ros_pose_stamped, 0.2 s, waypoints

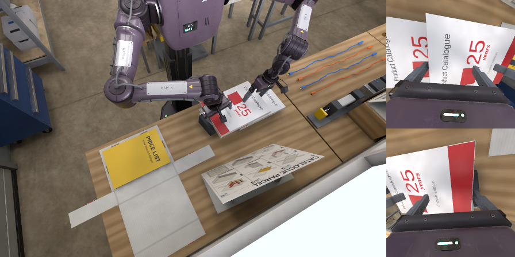R 430 -25 141, 0 32 -95, -1 -95 -32, 110. L 432 175 145, -1 -32 -95, 1 -95 32, 110. Base. Camera 743 -337 908, -36 19 -91, 47 88 1
right_pose: {position: {x: 0.4305, y: -0.0250, z: 0.1414}, orientation: {x: -0.987, y: 0.003, z: 0.001, w: 0.161}}
right_gripper: {position: 0.1100}
left_pose: {position: {x: 0.4317, y: 0.1749, z: 0.1453}, orientation: {x: 0.987, y: 0.002, z: -0.003, w: 0.161}}
left_gripper: {position: 0.1100}
base: {forward: 0.0000, left: 0.0000, turn_left: 0.000}

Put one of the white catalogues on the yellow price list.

right_pose: {position: {x: 0.4309, y: -0.0116, z: 0.1479}, orientation: {x: -0.982, y: 0.000, z: -0.001, w: 0.191}}
left_pose: {position: {x: 0.4322, y: 0.1603, z: 0.1490}, orientation: {x: 0.982, y: 0.002, z: 0.001, w: 0.187}}
base: {forward: -0.0069, left: -0.1142, turn_left: -0.003}
